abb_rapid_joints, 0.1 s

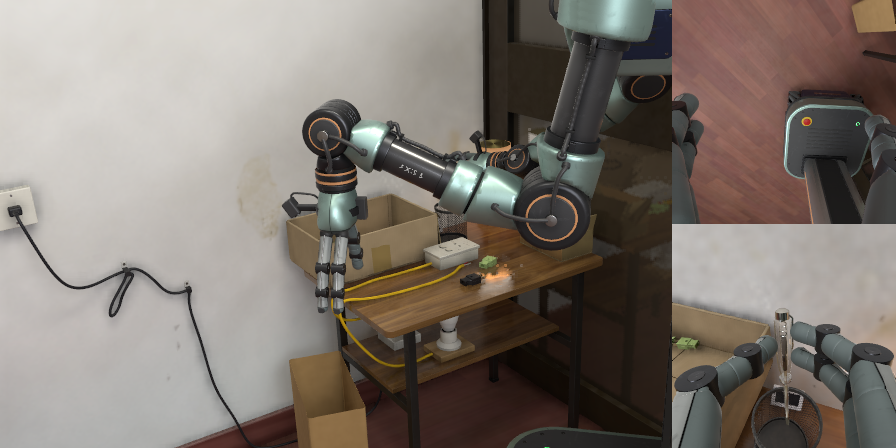R joints -23 31 73 -104 -31 -129, 416 -584 201, 84 -49 -21, -47 -87 14, 10, tips 0 -14 145, 12 13 146, -12 13 146. L joints 6 0 109 0 -115 90, 433 237 281, 0 0 -100, 0 -100 0, 126, tips 0 75 145, 12 -74 147, -12 -74 147. Torso joints 674. Camera 101 1259 781, 29 -89 -36, -96 -28 -8
T_ROB_R: MoveAbsJ [-23.4,31.5,73.2,-103.5,-30.8,-129.2], vmax, fine, tool0;
T_ROB_R: g_MoveTo 9.6;
T_ROB_R: Set_thumb [0.0,-13.7,145.2];
T_ROB_R: Set_index [11.5,13.1,145.9];
T_ROB_R: Set_middle [-11.5,12.8,146.2];
T_ROB_L: MoveAbsJ [6.0,0.0,109.3,0.0,-115.2,90.0], vmax, fine, tool0;
T_ROB_L: g_MoveTo 126.1;
T_ROB_L: Set_thumb [0.0,75.2,145.4];
T_ROB_L: Set_index [11.5,-74.1,146.5];
T_ROB_L: Set_middle [-11.5,-74.1,146.5];
Set_torso [674.2];

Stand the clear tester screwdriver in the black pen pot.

T_ROB_R: MoveAbsJ [-17.3,27.6,61.5,-118.8,-31.8,-116.7], vmax, fine, tool0;
T_ROB_R: g_MoveTo 0.0;
T_ROB_R: Set_thumb [0.0,-9.4,143.7];
T_ROB_R: Set_index [11.5,10.0,144.9];
T_ROB_R: Set_middle [-11.5,9.6,145.0];
